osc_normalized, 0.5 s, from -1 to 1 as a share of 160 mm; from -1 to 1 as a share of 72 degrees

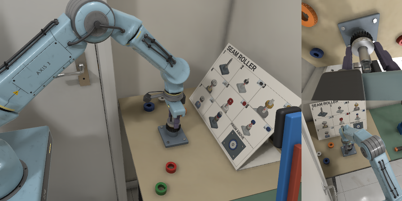R 629 148 83, 0 0 -100, 0 -100 0, 48. Base. Camera 384 -504 668, 20 78 -60, 97 -24 0

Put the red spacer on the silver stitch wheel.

[0.001, 0.007, -0.004, 0.000, 0.000, 0.000, -0.65, 0.000, 0.000, 0.000]
